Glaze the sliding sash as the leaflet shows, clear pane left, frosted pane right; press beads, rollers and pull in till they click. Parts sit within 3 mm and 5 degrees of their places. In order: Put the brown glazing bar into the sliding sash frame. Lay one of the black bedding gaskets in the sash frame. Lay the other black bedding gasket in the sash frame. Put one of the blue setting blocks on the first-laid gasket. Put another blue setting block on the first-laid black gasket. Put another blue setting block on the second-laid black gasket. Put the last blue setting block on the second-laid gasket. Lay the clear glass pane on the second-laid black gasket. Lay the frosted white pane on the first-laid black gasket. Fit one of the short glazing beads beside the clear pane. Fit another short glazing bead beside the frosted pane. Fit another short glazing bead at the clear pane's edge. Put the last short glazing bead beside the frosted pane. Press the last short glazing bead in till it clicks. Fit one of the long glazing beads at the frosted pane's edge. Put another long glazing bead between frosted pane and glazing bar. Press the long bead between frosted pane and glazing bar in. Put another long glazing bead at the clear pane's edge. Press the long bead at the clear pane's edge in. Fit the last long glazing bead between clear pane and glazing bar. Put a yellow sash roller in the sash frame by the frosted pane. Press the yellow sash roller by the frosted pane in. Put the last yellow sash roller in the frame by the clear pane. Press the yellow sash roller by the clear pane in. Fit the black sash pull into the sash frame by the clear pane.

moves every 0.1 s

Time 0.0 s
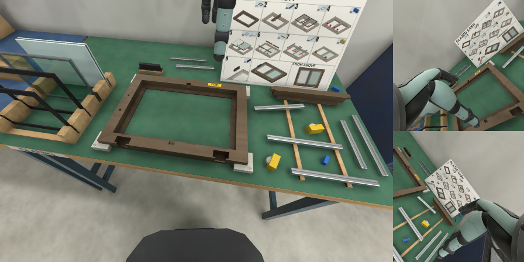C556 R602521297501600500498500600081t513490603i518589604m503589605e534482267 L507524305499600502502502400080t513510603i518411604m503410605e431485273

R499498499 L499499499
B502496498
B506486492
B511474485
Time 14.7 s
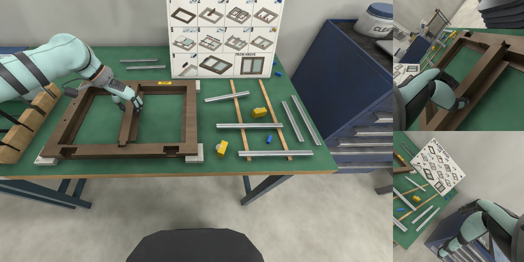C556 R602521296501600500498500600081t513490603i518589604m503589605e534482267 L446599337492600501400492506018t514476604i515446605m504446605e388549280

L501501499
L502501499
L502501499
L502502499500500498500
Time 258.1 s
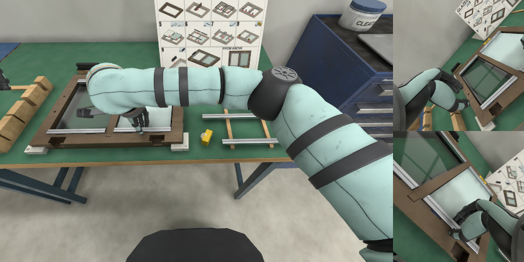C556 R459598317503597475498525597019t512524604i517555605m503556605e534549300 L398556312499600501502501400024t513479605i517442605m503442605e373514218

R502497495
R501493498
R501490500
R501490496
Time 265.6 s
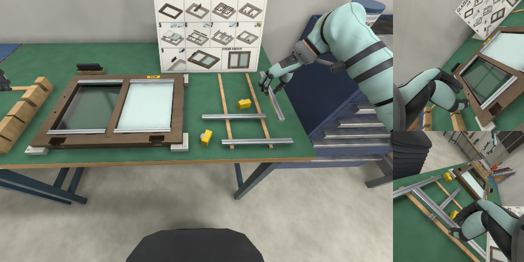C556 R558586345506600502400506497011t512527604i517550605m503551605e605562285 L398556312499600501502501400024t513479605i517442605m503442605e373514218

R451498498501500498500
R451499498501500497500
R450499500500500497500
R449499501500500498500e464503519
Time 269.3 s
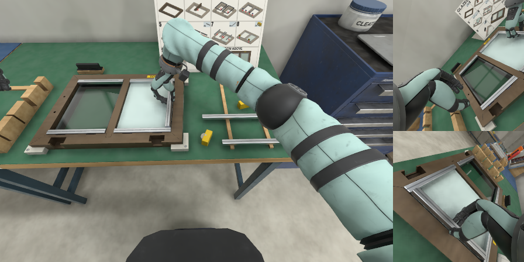C556 R477598346524597501403524498012t512527604i517550606m503551605e542558301 L398556312499600501502501400024t513479605i517442605m503442605e373514218

R502500498t500499500i500501500m500501500
Rt500499500i500501500
R502499498t500498500i500502500m500502500
R504499498t501498500i500502500m500503500
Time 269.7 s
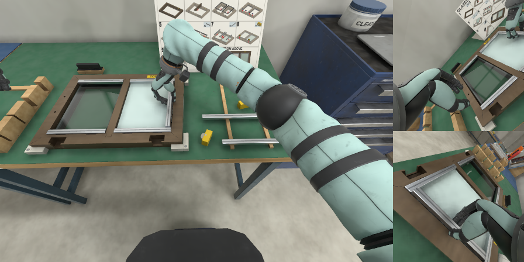C556 R477598346524597501403524498016t511524605i517552606m503553605e542559301 L398556312499600501502501400024t513479605i517442605m503442605e373514218

R506499498t501495500i500507500m500505500
R507499499i500506500
R506497500t500498500
R502493500i500501499
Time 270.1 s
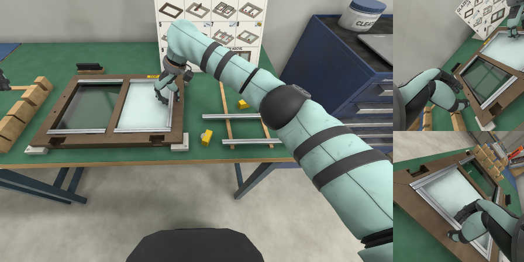C556 R479598347524597501403524498025t512520605i517558606m503558605e545559301 L398556312499600501502501400024t513479605i517442605m503442605e373514218

R499490500
R504490499
R510493498
R510499499
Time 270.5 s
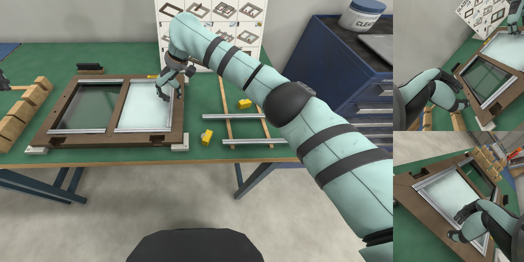C556 R481595347524597501403524498025t512521605i517558605m503558605e546558302 L398556312500600501502501400024t513479605i517442605m503442605e373514218

R506503499
R504505498
R504507498
Ri501500501
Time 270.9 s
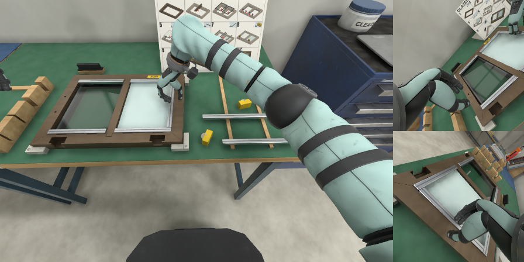C556 R482596347523597501403523499024t512521605i517557604m503557605e548559302 L398556312500600501502501400024t513479605i517442605m503442605e374514219

R505505499m501501501
R505500499
R505494498
R503490498i501499501
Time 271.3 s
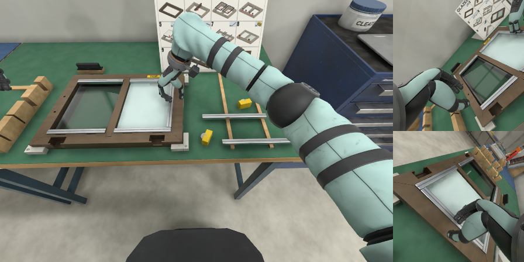C556 R483594346524597501403524499025t512521605i518558606m504558606e548559302 L398556312499600501502501400024t513479605i517442605m503442605e373514218

R500487498
Ri500499500
hold
Ri500500499
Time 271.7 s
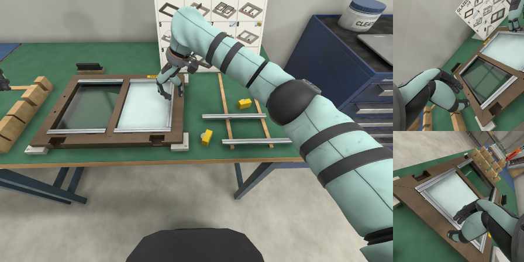C556 R482592346524597501403524498025t512521605i518557606m504558606e548557302 L398556312500600501502501400024t513479605i517442605m503442605e373514218

R502498499
R502499499
R501503498
R501506498
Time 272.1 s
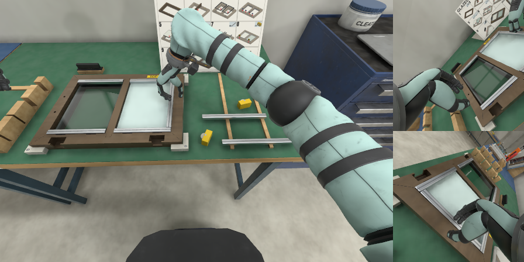C556 R483593346524597501403524498025t512521605i518558605m504558606e548557302 L398556312499600501502501400024t513479605i517442605m503442605e373514218

R503508498
R504508498
R503506499
R503507499
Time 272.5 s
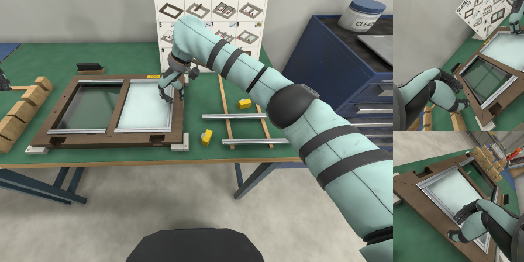C556 R483596346524597501403524499024t512521605i518557605m504557605e549560302 L398556312499600501502501400024t513479605i517442605m503442605e373514218

Rm499500500
R504505500i500502501m499501500
R503500500
R503493500i500503502m500502501
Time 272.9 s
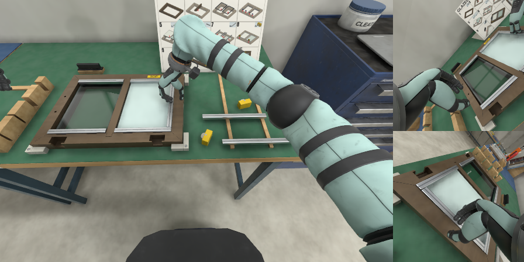C556 R483595347524597501403524498024t512521605i518557605m503557605e549560302 L398556312499600501502501400024t513479605i517442605m503442605e373514219

R502488500
R501486499
R501490498i500499499
hold
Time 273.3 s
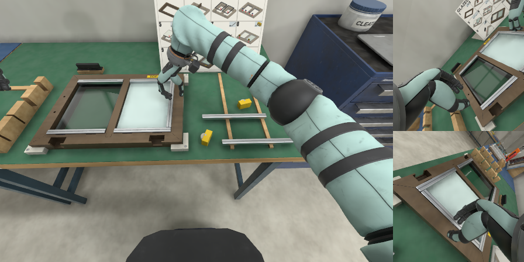C556 R483591346524597501403524498026t512521605i518559606m503558605e548557302 L398556312500600501502501400024t513479605i517442605m503442605e373514218

hold
hold
R512498497499504502500t500497500i500503500m500502500
R523497495498509504500
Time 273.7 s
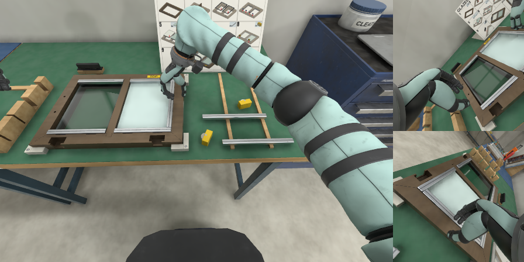C556 R487591346522597499403522503027t512520605i518559605m503559606e552558303 L398556312500600501502501400024t513479605i517442605m503442605e374514218

R533496494497512505500
R540496493496515506500
R542497492496516507500
R542497493496516507500
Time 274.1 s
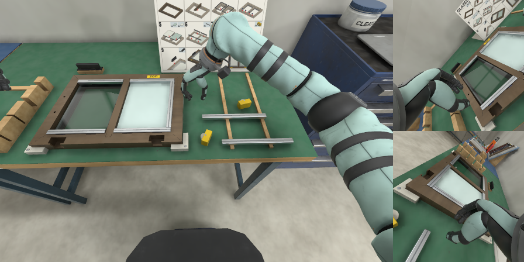C556 R502590343512599491404513524030t512518605i518561605m503560606e572563301 L398556312500600501502501400024t513479605i517442605m503442605e373514218

R542497494495516507500
R543497493495516507500
R544497493496516507500
R544496493496516507500
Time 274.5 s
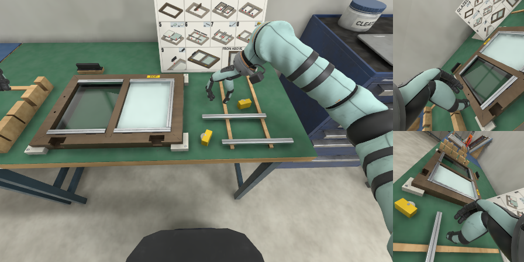C556 R518590340499599485410506544030t512518605i518561605m503560606e593566293 L398556312500600501502501400024t513479605i517442605m503442605e373514218

R543496494496516507500
R543496495496516506500
R542496495495516506500
R541497494495516507500
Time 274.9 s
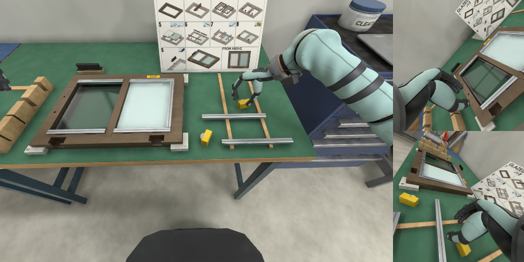C556 R538588337483597480426500567030t512518605i518561605m503560606e609566281 L398556312500600501502501400024t513479605i517442605m503442605e373514218

R541498493496516507500
R541497492497516507500
R542497492496516507500
R544497493496516506500e521495468
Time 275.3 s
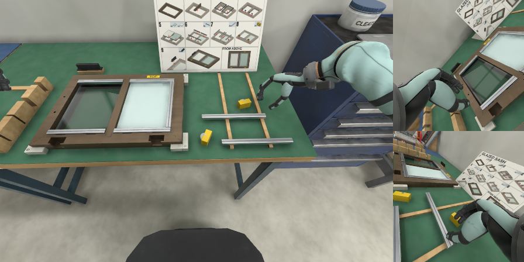C556 R554587335469593481442497582030t512518605i518561605m503560606e622564265 L398556312500600501502501400024t513479605i517442605m503442605e373514218

R543497492496516506500
R540498491496515507500
R540499491496515507500
R540499491496516506500
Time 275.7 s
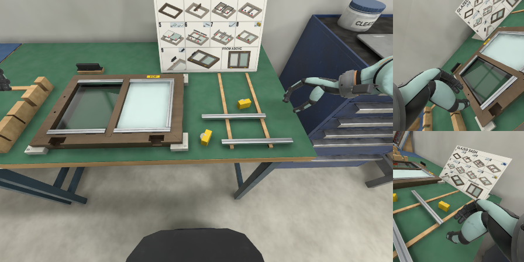C556 R574587331454588486467497594030t512518605i518561605m503560606e630560250 L398556312499600501502501400024t513479605i517442605m503442605e373514218

R540498492496516506500
R538497493497514506500
R530497494498511504500
R519498495498507502500
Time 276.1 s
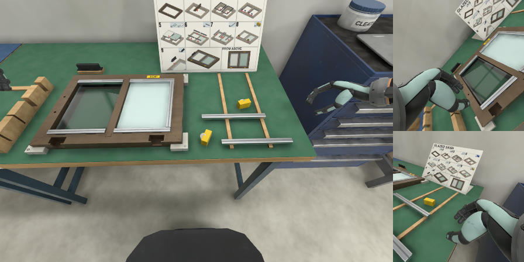C556 R589586329445583493486499599030t512518605i518561605m503560606e633555238 L398556312499600501502501400024t513479605i517442605m503442605e372514219

R509498497499503501500
R503498498
R500499499500500500500
hold
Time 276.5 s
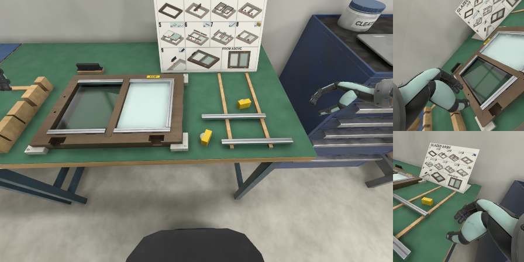C556 R590586328444583493488500599030t512518605i518561605m503560606e633554237 L398556312499600501502501400024t513479605i517442605m503442605e373514219

hold
B506500500
B518499500
R500500502 L500501503500500500500 B530499500
